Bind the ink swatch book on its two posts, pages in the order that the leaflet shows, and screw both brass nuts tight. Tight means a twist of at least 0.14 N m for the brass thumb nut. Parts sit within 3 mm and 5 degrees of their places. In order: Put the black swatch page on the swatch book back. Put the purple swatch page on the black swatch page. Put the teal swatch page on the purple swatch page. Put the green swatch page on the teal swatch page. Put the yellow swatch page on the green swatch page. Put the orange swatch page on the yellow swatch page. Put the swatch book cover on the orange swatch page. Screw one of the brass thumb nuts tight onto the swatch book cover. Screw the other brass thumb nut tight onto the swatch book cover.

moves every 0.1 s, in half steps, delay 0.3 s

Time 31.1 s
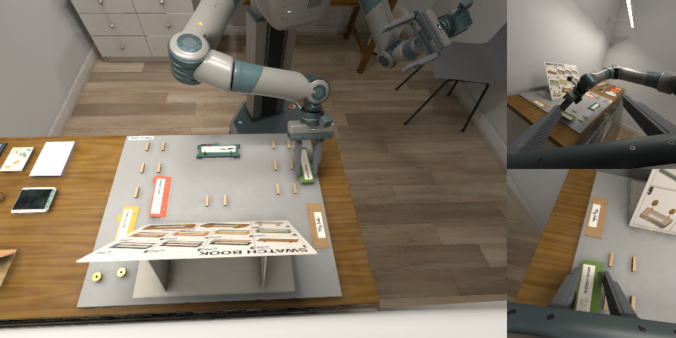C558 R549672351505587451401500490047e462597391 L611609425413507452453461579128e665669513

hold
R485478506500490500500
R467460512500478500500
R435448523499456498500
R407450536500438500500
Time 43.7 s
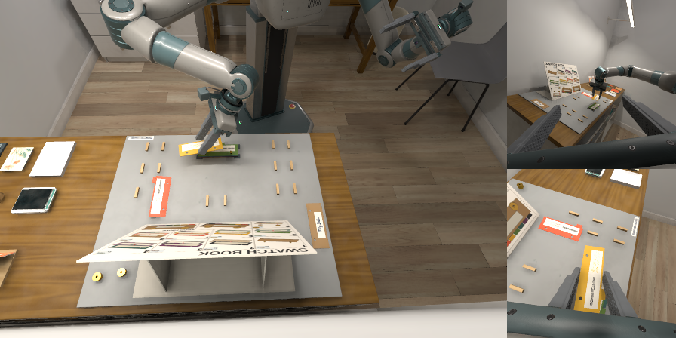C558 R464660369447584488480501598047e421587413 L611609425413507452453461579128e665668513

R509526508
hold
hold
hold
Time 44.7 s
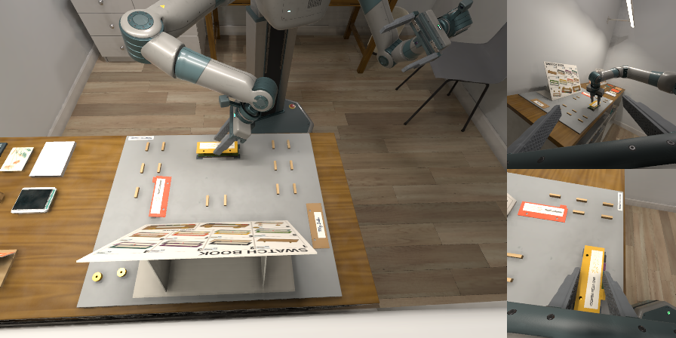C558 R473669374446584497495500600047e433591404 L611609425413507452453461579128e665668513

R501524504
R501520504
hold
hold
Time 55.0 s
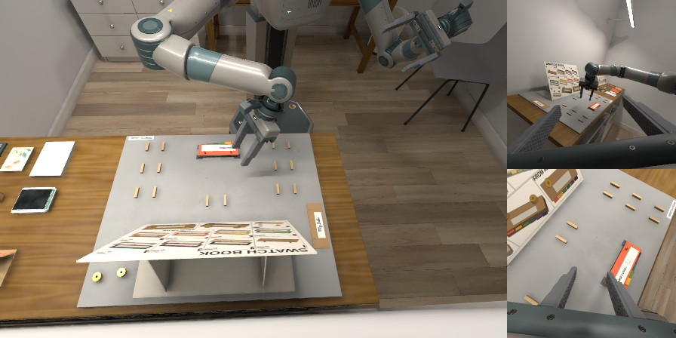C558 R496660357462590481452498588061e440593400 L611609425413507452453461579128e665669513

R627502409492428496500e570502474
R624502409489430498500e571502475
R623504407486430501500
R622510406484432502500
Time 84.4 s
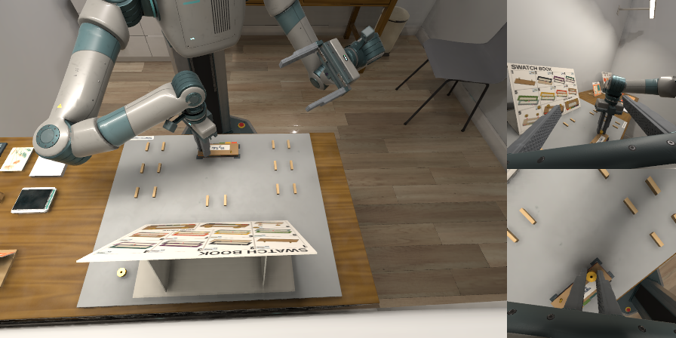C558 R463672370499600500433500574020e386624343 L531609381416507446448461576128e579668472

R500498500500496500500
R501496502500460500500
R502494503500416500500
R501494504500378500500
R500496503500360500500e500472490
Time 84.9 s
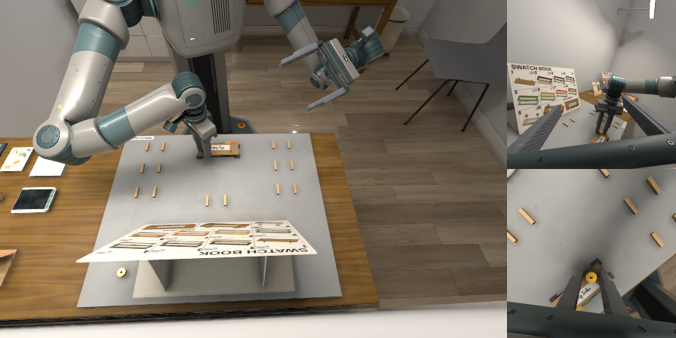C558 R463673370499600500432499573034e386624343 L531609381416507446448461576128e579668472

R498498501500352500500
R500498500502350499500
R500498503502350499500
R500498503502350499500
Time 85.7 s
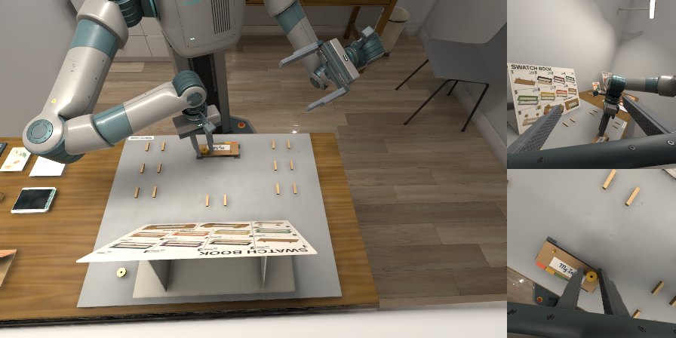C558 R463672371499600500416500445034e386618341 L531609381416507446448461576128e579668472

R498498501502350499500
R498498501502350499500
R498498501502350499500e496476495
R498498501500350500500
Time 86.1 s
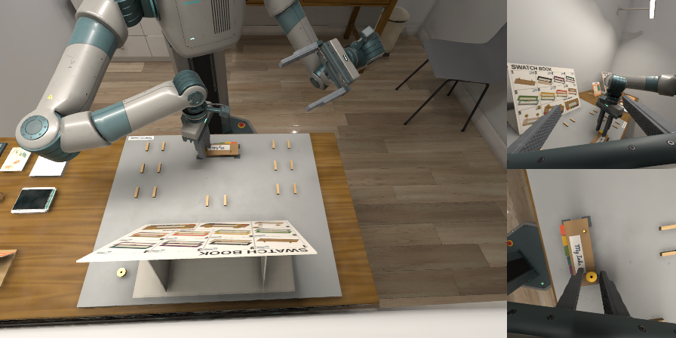C558 R464672371499600500485500401034e386613340 L531609381416507446448461576128e579668472

R498498501500350500500
R500498500500350500500
R498498501500350500500e502478496
R500500503500352500500
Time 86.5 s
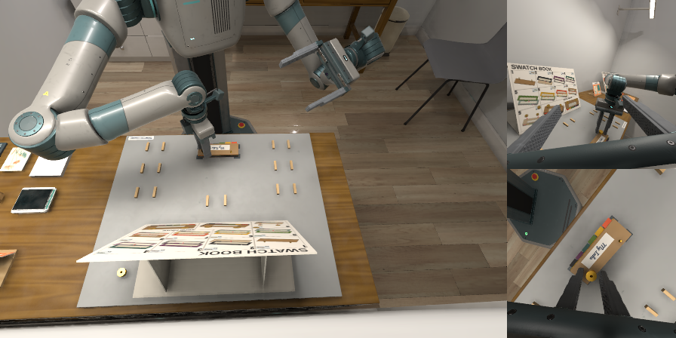C558 R463672371500600500564500423034e385610339 L531609381416507446448461576128e579668472

R500500503500352500500
R500500503500350500500
R500498503500350500500
R498498501500350500500e502476496
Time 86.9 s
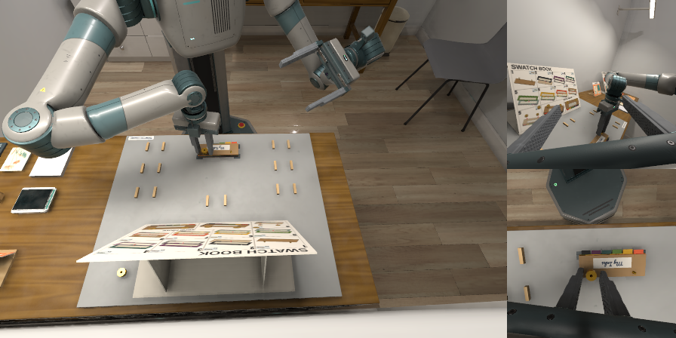C558 R463672370500600500600500497034e385607338 L531609381416507446448461576128e579668472

R497498502501350502500
R498498501500354500500
R498498501500388500500
R498498501500434500500
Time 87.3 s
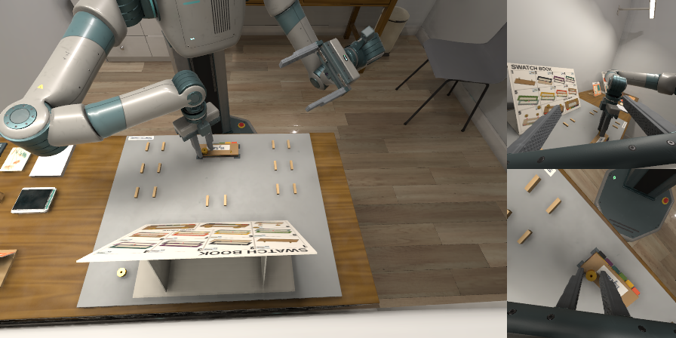C558 R463672371500600500560500580034e385603337 L531609381416507446448461576128e579668472

hold
hold
hold
hold
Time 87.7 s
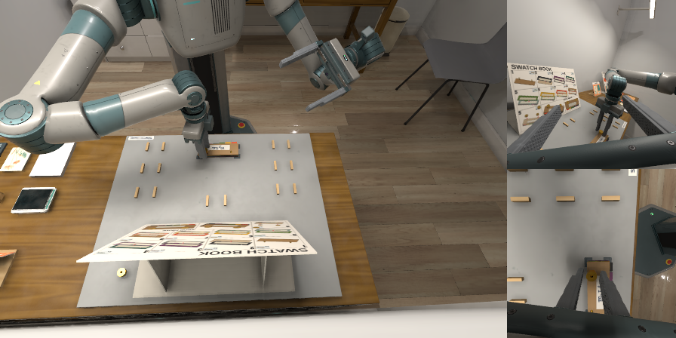C558 R463672370500600500508500600034e385601337 L531609381416507446448461576128e579668472

R500498503500500500481
hold
hold
hold
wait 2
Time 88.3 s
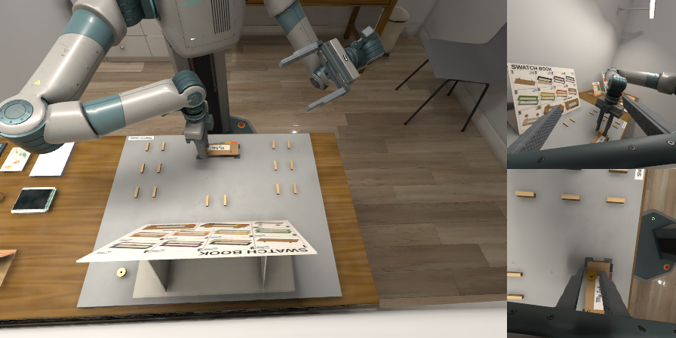C558 R463672371500600500504500600034e386601337 L531609381416507446448461576128e579668472

hold
R498500501500500500492
R500500503500518500500
R501500502500562500500
R501500502498604501500
R501502502500634500500e505516504
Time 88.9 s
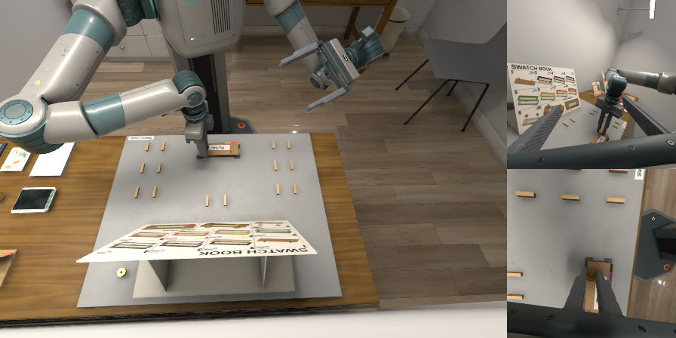C558 R463672370500600500504500600020e386601337 L531609381416507446448461576128e579668472

R501504502500646500500
R501504502499650498500
R501504502498650501500
R501504502498650501500
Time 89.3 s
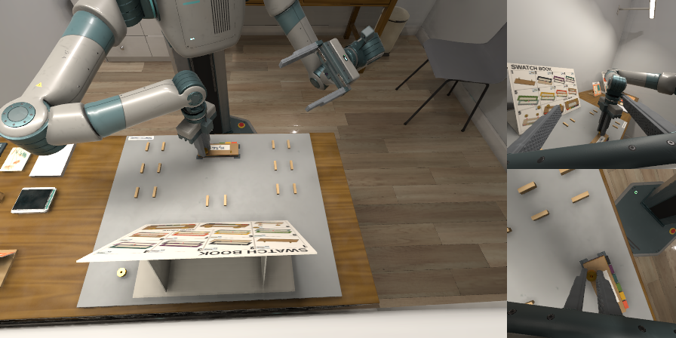C558 R463672371500600500557500582020e386603337 L530609381416507446448461576128e579668472

R501504502500650500500e504520505
R501504502499650498500
R501504502499650498500
R501504502497650500500
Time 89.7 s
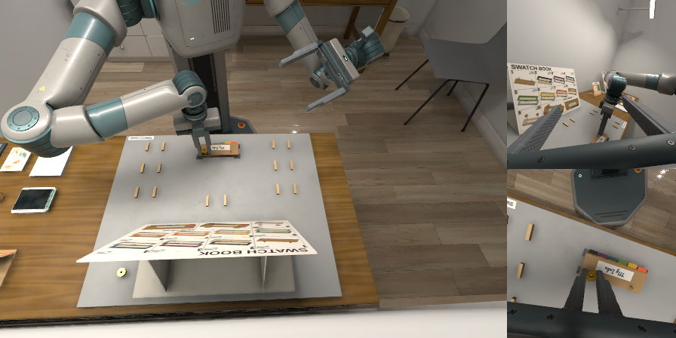C558 R463672371499600500599501513020e386606338 L531609381416507446448461576128e579668472

R501502502499652498500
R503502500499652498500
R503504500499652498500e499524506
R503504500499650498500
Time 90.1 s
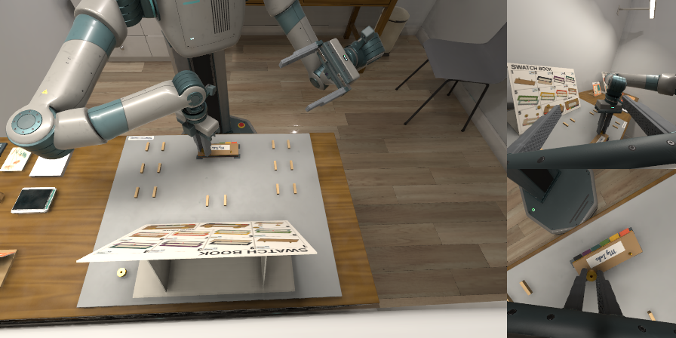C558 R463672371499600500576500434020e385609339 L531609381416507446448461576128e579668472

R503504500499650498500
R501504502500650500500
R501504502500652500500
R502504503498652501500e506524505
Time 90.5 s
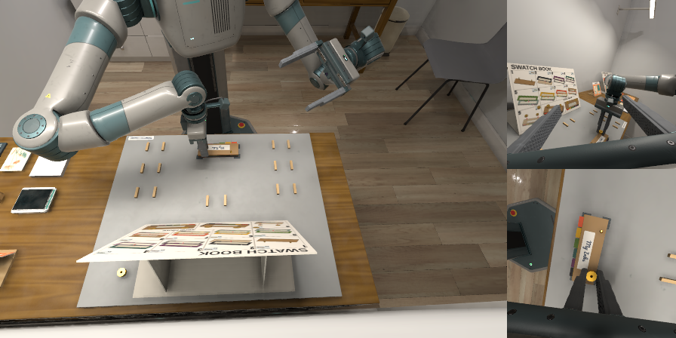C558 R463672371500600500490500400020e385614340 L530609381416507446448461576128e579668472

R502504503498652501500
R502504503498650501500
R502504503499650498500
R502504503499650498500
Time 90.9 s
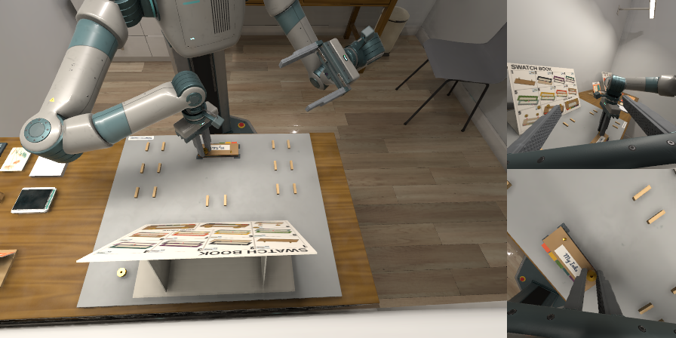C558 R463672371500600500425500433020e385617341 L530609381416507446448461576128e579668472

R502504503499650498500
R502504503500650500500e504528509
R502504503500634500500
R502504503500590500500
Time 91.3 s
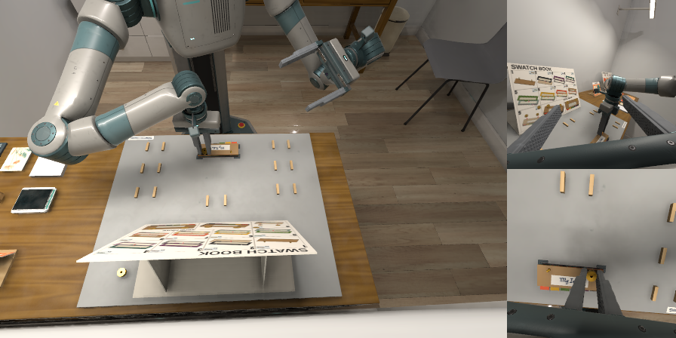C558 R463672370500600500401500511020e386621342 L530609381416507446448461576128e579668472

hold
R502504503500518500500
hold
hold
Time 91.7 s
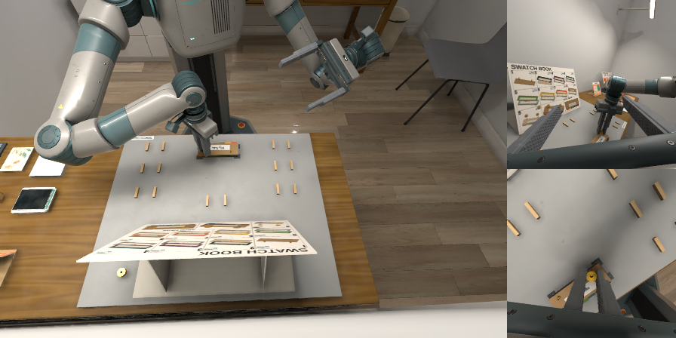C558 R463672370499600500429500571020e386625343 L530609381416507446448461576128e579668472

hold
R502504503500500500515
R502504503500500500513
hold
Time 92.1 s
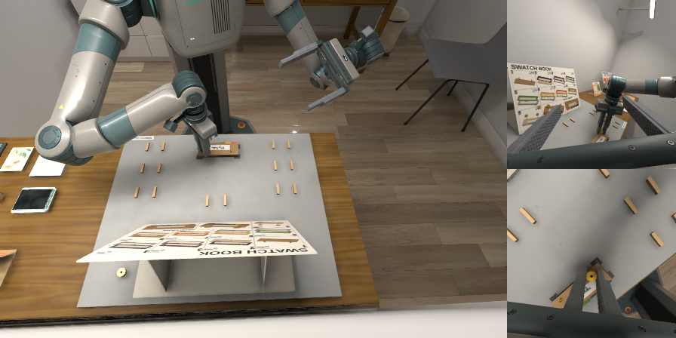C558 R463672370499600500433499574020e386625343 L530609381416507446448461576128e579668472

hold
R498496501499496498500
R498496501499462498500
R497492500500416500500
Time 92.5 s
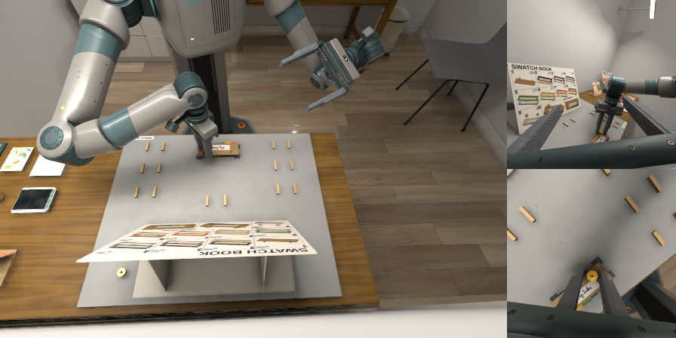C558 R464673371499600500433499574033e387626343 L531609381416507446448461576128e579668472

R498494501500378500500e494446482
R498494501500358500500
R498498501500352500500
R498498501500350500500e495462489
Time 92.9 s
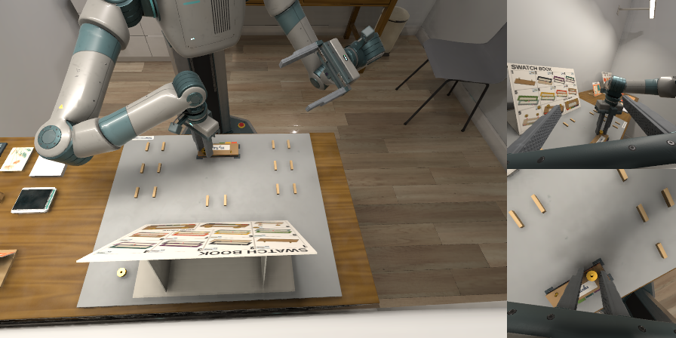C558 R464672371500600500411500545033e386623342 L531609381416507446448461576128e579668472

R498498501502350499500
R497496500502352499500
R498498501500352500500
R498500501500352500500
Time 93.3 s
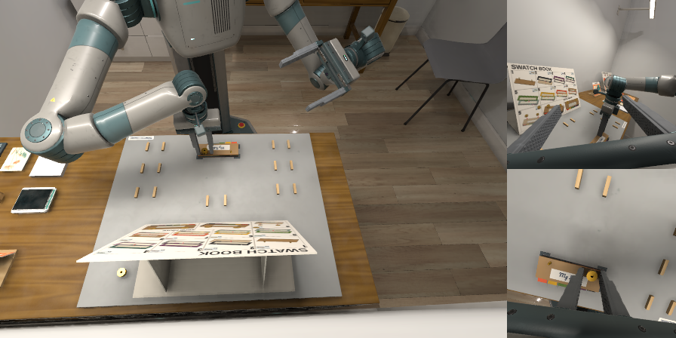C558 R464672371500600499403499474033e386617340 L531609381416507446448461576128e579668472

R500500503500350500500
R498498501500350500500e502478496
R498498501500350500500
R500498503500350500500
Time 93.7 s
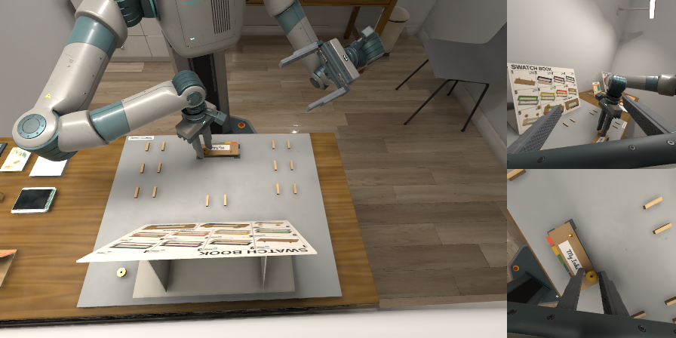C558 R463672371500600500455500411033e385613339 L531609381416507446448461576128e579668472

R500498503501350502500e502476493
R501498502501350502500
R501498502501350502500
R500498500502350499500
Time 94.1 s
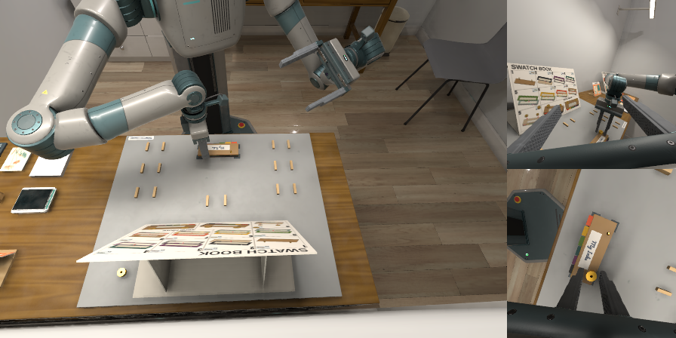C558 R463672371500600500547500412033e385609339 L531609381416507446448461576128e579668472

R498498501502350499500e500476497
R498498501500352500500
R500498503500350500500
R500500503500350500500
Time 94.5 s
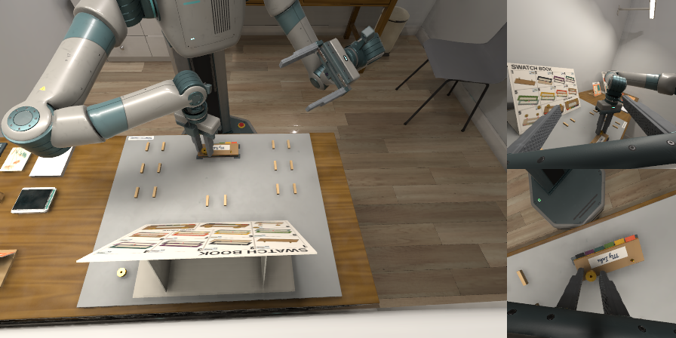C558 R463672371500600500594500467033e386606338 L531609381416507446448461576128e579668472

R498500501500350500500
R498500501500350500500e503482498
R498498501500350500500
R498498501500354500500
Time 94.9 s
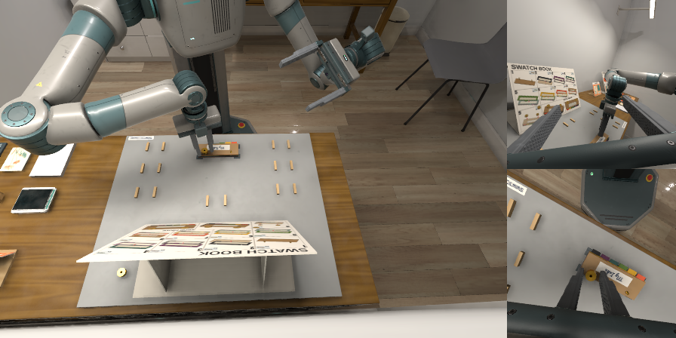C558 R463672371500600500588500548033e386602337 L531609381416507446448461576128e579668472

R498498501500390500500
R498498501500434500500
hold
hold
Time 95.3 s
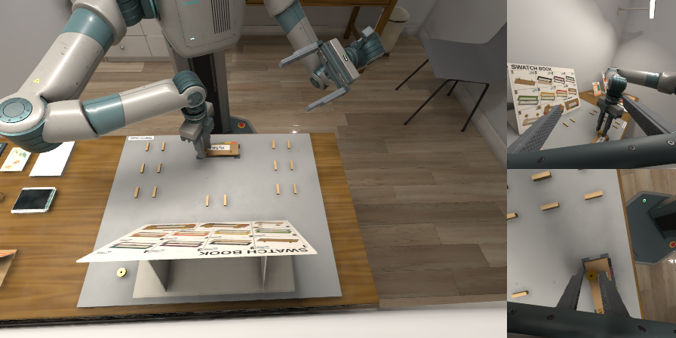C558 R463672370500600500523500597033e386600337 L531609381416507446448461576128e579668472

hold
hold
R498498501500500500482
hold
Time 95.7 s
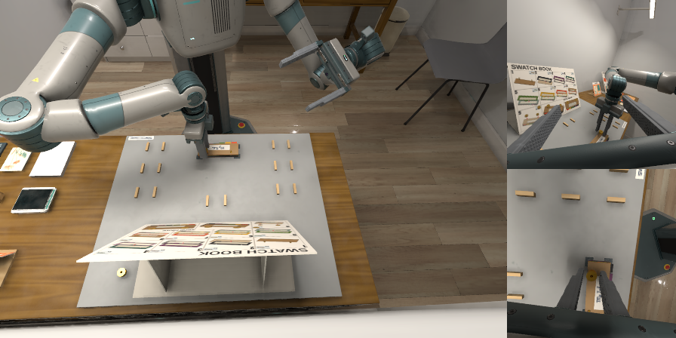C558 R463672370500600500504500600033e386599337 L531609381416507446448461576128e579668472

hold
hold
R500498503500518500500
R500500503500562500492e506502501
R501500504500606500500
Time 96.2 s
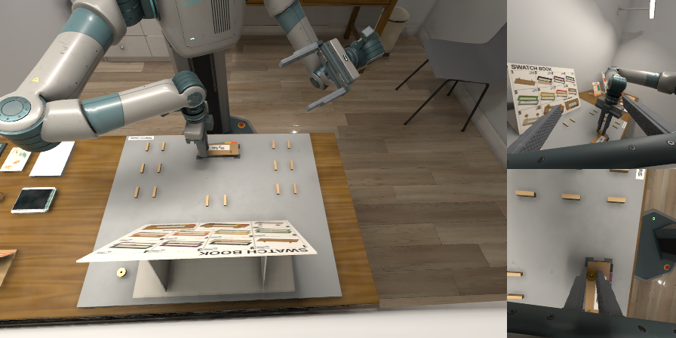C558 R463672370500600500504500600020e386599337 L531609381416507446448461576128e579668472

R501502504500634500500
R501502504500644500500
R501504504500648500500
R501504504500650500500e502522503
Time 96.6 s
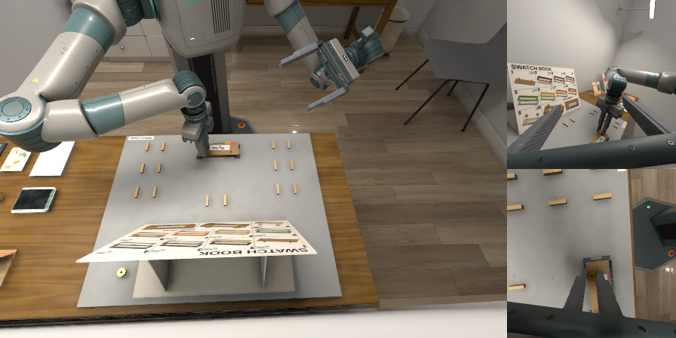C558 R463672370500600500530500595020e386599337 L531609381416507446448461576128e579668472

R501504504500650500500
R501504504500650500500
R502504503500650500500
R502504503500650500500
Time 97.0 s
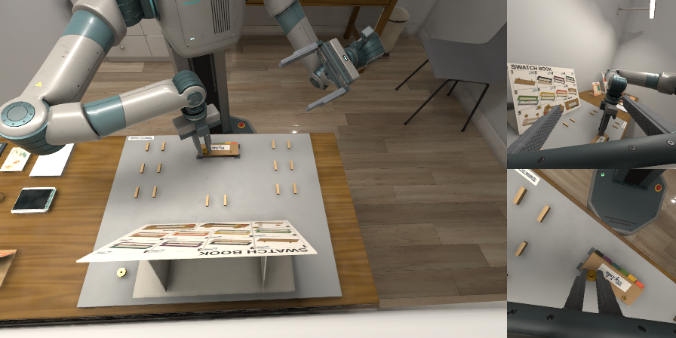C558 R463672371500600500595500533020e386603337 L530609381416507446448461576128e579668472

R504504505500650500500e502522503
R504504505499648498500
R502504503499648498500
R502504503499650498500
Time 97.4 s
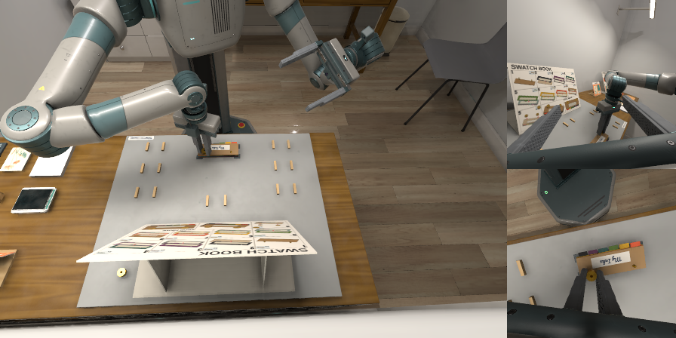C558 R463672371499600500592501460020e386606338 L530609381416507446448461576128e579668472

R502504503499650498500
R502504503499650498500e499526506
R504504505499650498500
R504504505499650498500
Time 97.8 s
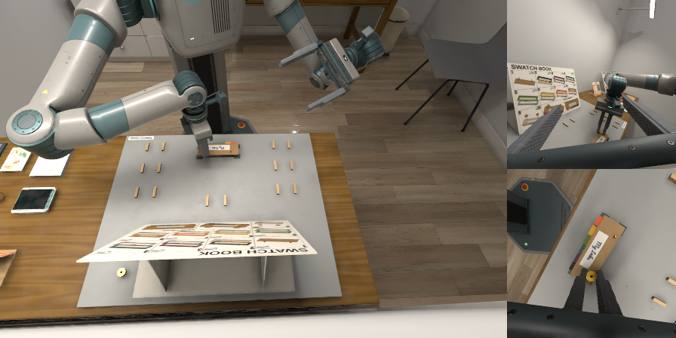C558 R463672371499600500532500405020e386609339 L530609381416507446448461576128e579668472

R504504505499650498500
R502504503499650498500e500526507
R502504503499650498500
R502504503499650498500
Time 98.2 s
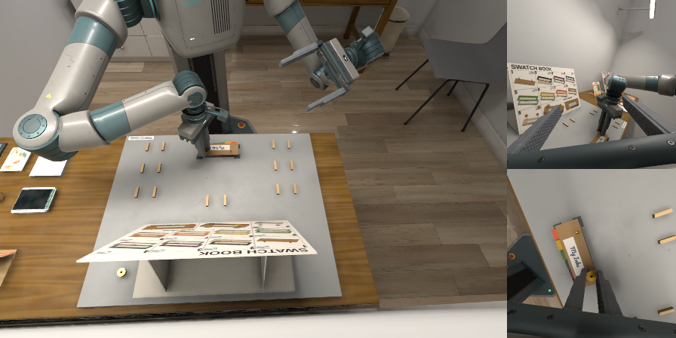C558 R463672371499600500450499414020e386613339 L530609381416507446448461576128e579668472

R502504503499650498500
R502502503499650498500e502526509
R502504503499650498500
R502504503500632500500
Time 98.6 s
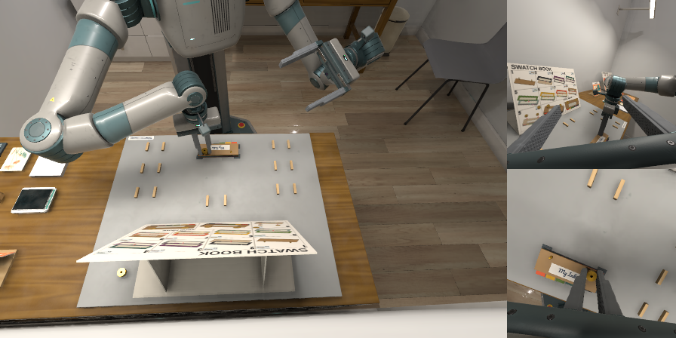C558 R463672371499600500400499491020e386618341 L530609381416507446448461576128e579668472

R502504503500588500500
hold
R502504503500516500500
hold
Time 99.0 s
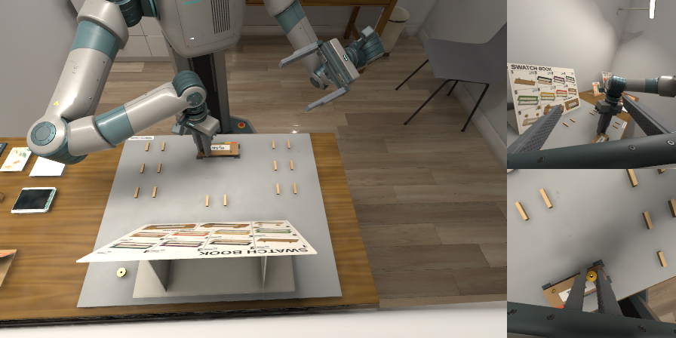C558 R463672370499600500419500559020e386621342 L531609381416507446448461576128e579668472

hold
hold
R502502503499498498515
R502502503499498498513
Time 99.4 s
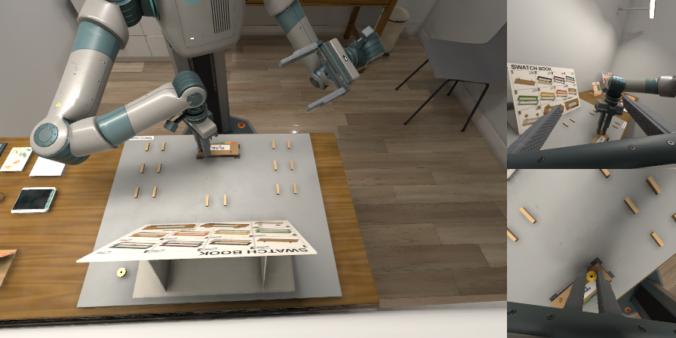C558 R463672370499600500433499574020e386622342 L530609381416507446448461576128e579668472

hold
R500500503500500500500
R497498502500498500500
R498498501500462500500
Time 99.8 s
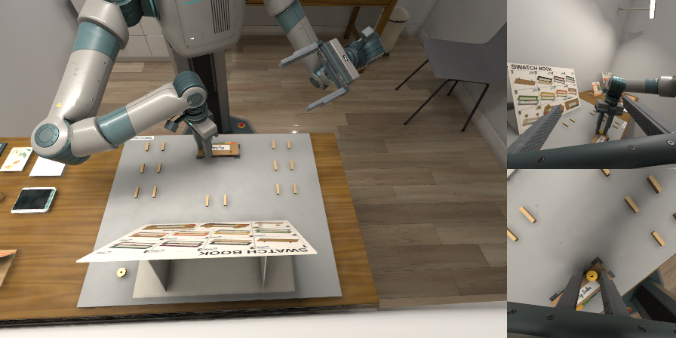C558 R464673371500600500432500574033e386623342 L531609381416507446448461576128e579668472

R497494500500416500500
R497494500500378500500e496472491
R498494501500360500500
R500498503500352500500
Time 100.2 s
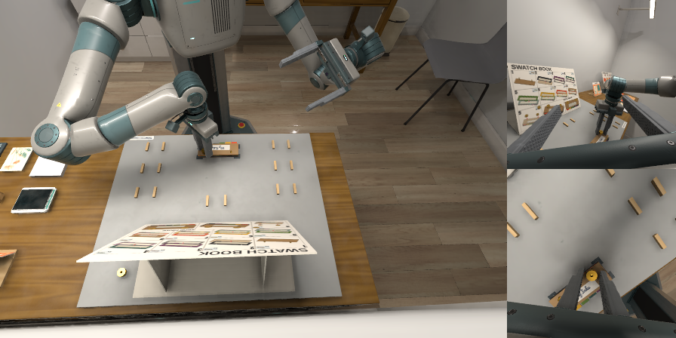C558 R464673371500600500425500567033e386623342 L531609381416507446448461576128e579668472

R500498503500350500500
R500500503501350502500
R500498500501350502500e498472491
R500498500502350499500
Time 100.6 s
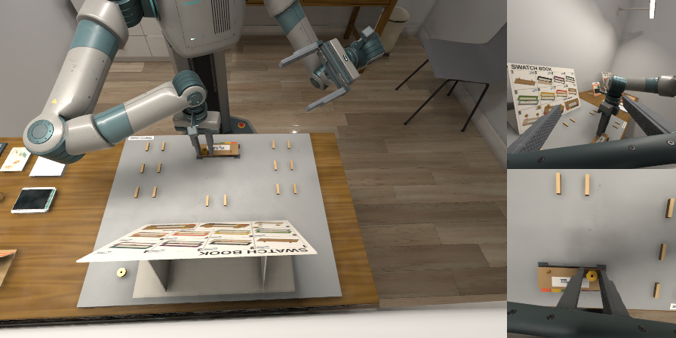C558 R464672371500600500400500495033e386618341 L531609381416507446448461576128e579668472

R500498500502350499500
R498498501502352499500
R498498501500352500500
R498498501500350500500e501476494
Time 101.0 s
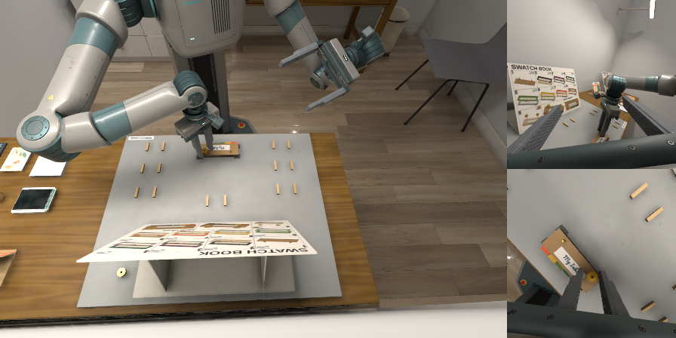C558 R464672371500600500438500422033e386614340 L531609381416507446448461576128e579668472

R498500501500350500500
R500498503500350500500
R498498501500350500500
R500498503500350500500e501476494
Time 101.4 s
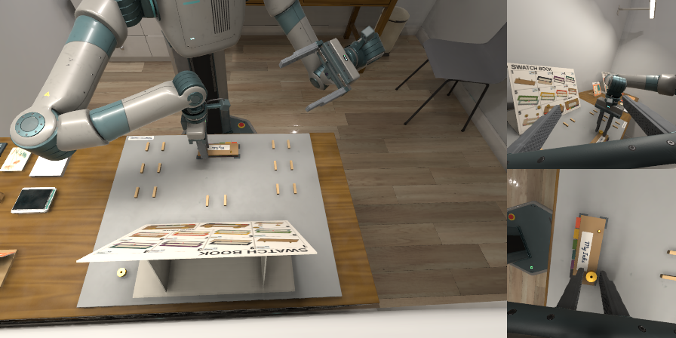C558 R464672371500600500517500401033e386611339 L531609381416507446448461576128e579668472

R500498503501350502500
R500498503501350502500
R500498503501350502500
R500498500500352500500
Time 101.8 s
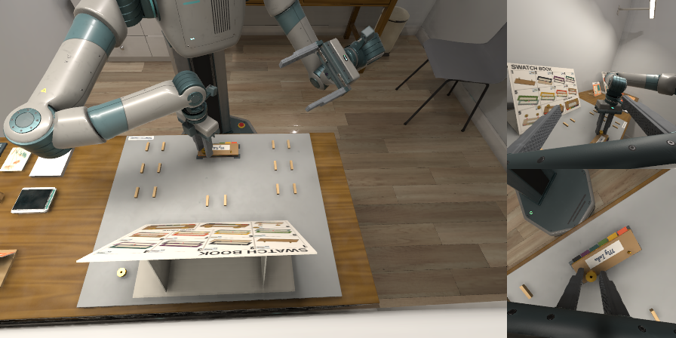C558 R463672371500600500590500457033e386606338 L531609381416507446448461576128e579668472

R498498501500352500500e502476496
R498498501500350500500
R498498501500350500500
R498498501500350500500
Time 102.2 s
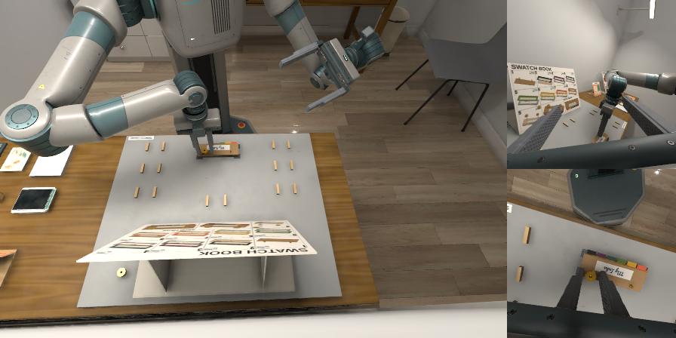C558 R463673371499600500596501529033e386604338 L531609381416507446448461576128e579668472

R498498501500354500500
R498498501500388500500
R498498501500434500500
hold
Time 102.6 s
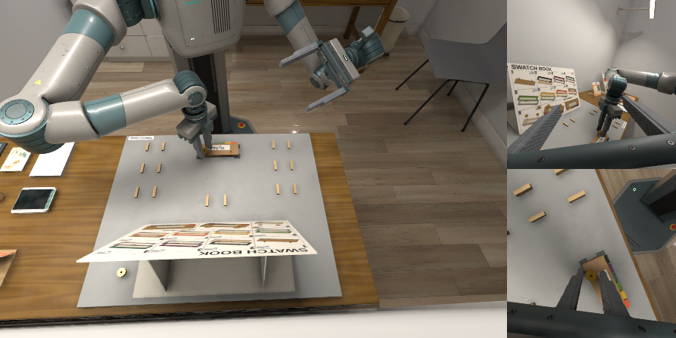C558 R463672371500600500542500591033e386601337 L531609381416507446448461576128e579668472

hold
hold
hold
R498498501500500500482
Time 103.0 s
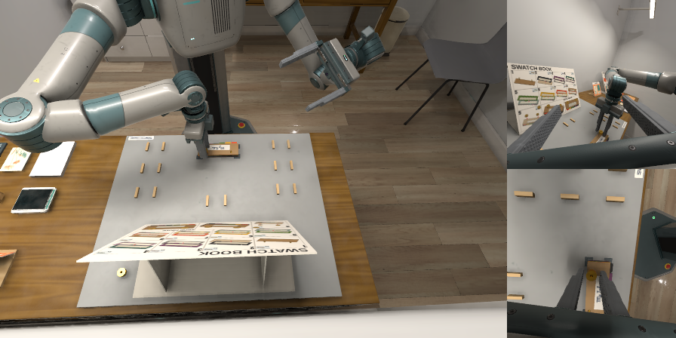C558 R463672371500600500504500600033e386599337 L531609381416507446448461576128e579668472

hold
hold
hold
R500498503500518500500
R500500503500562500492e503504500
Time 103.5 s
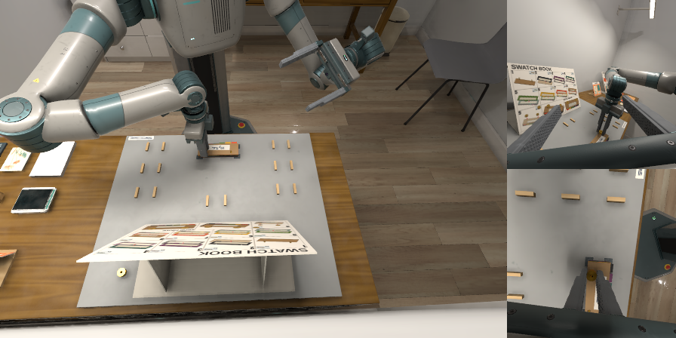C558 R463672370500600500504500600020e386599337 L531609381416507446448461576128e579668472

R501500502500604500500
R500502503500634500500
R500502503500644500500
R502504503500648500500e501520502
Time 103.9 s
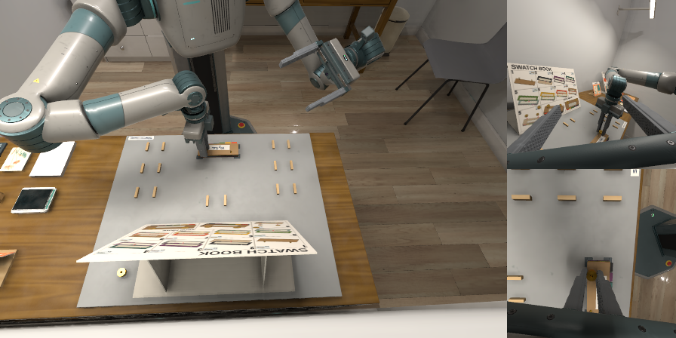C558 R463672370500600500515500599020e386600337 L531609381416507446448461576128e579668472

R502504503500648500500
R502504503500650500500
R502504503500650500500
R502504503500650500500
